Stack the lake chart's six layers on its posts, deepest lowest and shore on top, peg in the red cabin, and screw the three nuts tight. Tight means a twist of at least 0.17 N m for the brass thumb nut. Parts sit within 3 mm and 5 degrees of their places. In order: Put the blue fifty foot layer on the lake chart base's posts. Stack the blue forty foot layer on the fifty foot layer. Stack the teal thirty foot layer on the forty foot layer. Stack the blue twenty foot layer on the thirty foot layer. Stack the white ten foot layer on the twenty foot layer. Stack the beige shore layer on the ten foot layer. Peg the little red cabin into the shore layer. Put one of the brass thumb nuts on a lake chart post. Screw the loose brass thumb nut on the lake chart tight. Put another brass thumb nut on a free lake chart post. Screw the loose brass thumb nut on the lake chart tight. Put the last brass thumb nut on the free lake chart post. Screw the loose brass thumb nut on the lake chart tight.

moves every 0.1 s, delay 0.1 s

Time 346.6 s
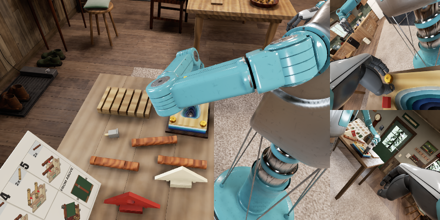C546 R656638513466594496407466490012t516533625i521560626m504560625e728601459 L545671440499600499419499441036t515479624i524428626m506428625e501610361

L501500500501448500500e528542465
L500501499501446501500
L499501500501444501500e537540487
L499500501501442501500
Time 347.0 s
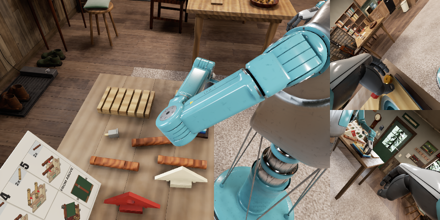C546 R656638513466594496406466490012t516533625i521560626m504560625e728601459 L546671440500600500485500401036t515479624i524428626m506428625e513627350

L499499500500455501500
L499499500500478501500
hold
hold
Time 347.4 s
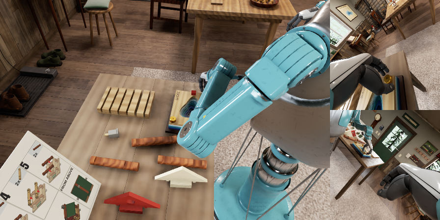C546 R656638513466594496406466490012t516533625i521560626m504560625e728601459 L546671440501600500535500406036t515479624i524428626m506428625e523636352

hold
hold
L500501499500502501500t500497500i500504500m500503500
L499501499500504501500t500491500i500510500m500509500
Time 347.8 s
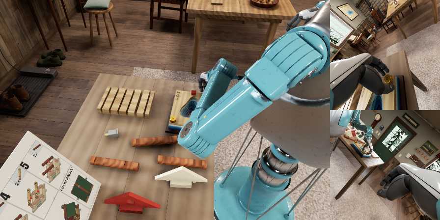C546 R656638513466594496406466490012t516533625i521560626m504560625e728601459 L546671440500600500534500406035t515479624i524429626m506428625e523636352

L499501499500505500500t500488500i500512500m500512500
L500500500500509500500t500489500i500506500m500507500
L500500500499527500500t500497500i500505500m500505500
L500501500499547500500t501489496i499508497m500505497
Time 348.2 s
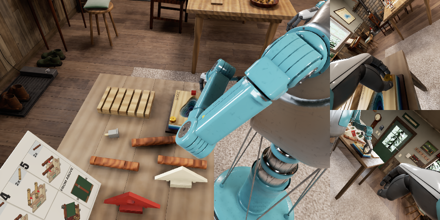C546 R656638513466594496406466490012t516533625i521560626m504560625e728601459 L546671440499600500522500402018t515470625i524437626m506437626e518631350

L499501500500554499500t502477491i498516495m500513494
L499500499500553499500t503471488i497517494m499516493
L500500499500552499500t502475490i497514495m499515494e473465525
L500500500499553500500t503476490i497512495e478468535
